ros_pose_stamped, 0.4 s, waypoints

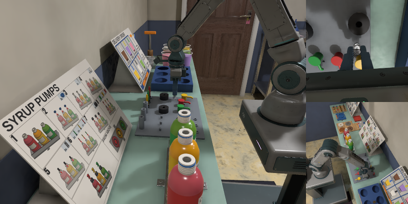R 462 -159 851, 0 0 -100, 0 -100 0, 14. Camera 471 777 1265, 9 -89 -45, -100 -10 0
pose: {position: {x: 0.4618, y: -0.1586, z: 0.8511}, orientation: {x: -1.000, y: 0.000, z: -0.001, w: 0.001}}
gripper: {position: 0.0145}

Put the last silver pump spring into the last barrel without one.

pose: {position: {x: 0.4604, y: -0.1361, z: 0.9304}, orientation: {x: -1.000, y: 0.002, z: -0.001, w: 0.001}}
gripper: {position: 0.0116}
